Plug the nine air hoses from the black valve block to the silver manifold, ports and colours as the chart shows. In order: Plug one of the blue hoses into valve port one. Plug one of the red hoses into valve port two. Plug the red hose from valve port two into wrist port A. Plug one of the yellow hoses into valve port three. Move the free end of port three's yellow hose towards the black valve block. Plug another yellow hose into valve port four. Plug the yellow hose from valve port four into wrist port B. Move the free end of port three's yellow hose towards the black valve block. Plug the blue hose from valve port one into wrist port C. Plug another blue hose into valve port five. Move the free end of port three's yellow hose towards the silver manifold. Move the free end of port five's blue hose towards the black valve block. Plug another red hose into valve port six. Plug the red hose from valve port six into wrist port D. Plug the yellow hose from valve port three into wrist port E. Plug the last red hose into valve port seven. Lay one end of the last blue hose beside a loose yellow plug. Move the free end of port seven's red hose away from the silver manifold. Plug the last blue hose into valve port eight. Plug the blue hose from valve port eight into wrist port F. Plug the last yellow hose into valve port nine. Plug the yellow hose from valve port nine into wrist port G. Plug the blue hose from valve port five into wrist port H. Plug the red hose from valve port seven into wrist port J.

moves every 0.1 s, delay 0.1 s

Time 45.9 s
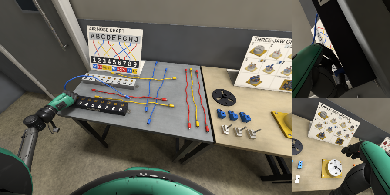C551 R631515290499600501557500582096t515488623i521606624m504606625r487607622l472604602e621515200 L386624357462521590408503461001t518464605i518442607m506454562r490457556l478458551e415598231 E505548

L494511498t503481488
L493508498
hold
L493507497
hold
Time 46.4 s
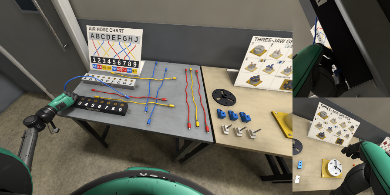C551 R631515289499600501557500582096t515488623i521606624m504606625r487607622l472604602e621515199 L385624356463521590408503461001t517463604i518441607m506454562r490457556l478458551e415598231 E505548

hold
L498503499
L502500500
L502498500
L501496500
hold
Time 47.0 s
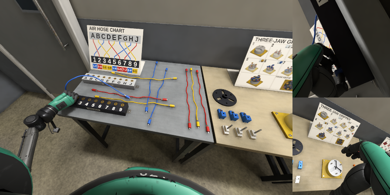C551 R631515289500600501557500582096t515488623i521606624m504606625r487607622l472604602e622515199 L387624356462522590408503461001t518464605i518441607m506454562r490457556l478458551e416598230 E505548

hold
hold
hold
hold
L500499499t501490495i502512494
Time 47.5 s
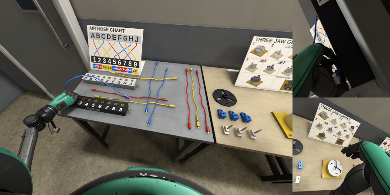C551 R631515289500600501557500582096t515488623i521606624m504606625r487607622l472604602e622515199 L387623356462521590408502461001t518464605i519442607m506454562r490457556l478458551e416598229 E505548

L501500499t499500500i500501500
Lt500501500i500499500
Lt500501499
L500500500t500502500i500499499
L500500499t500503500i500498499
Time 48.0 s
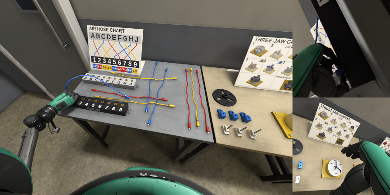C551 R631515289500600501557500582096t515488623i521606624m504606625r487607622l472604602e622515199 L387623356462521590408502461005t518467605i518439608m506454562r490457556l478458551e416598230 E505548

L503498492t499508500i499493499m500501504r500501504l500501503e497498490
L506495485t499507501i499493500m500501506
L507491482t499504501i499496500r500502507l501502506
L507488484m500500506l501501503
L506485486m500500505r500500503
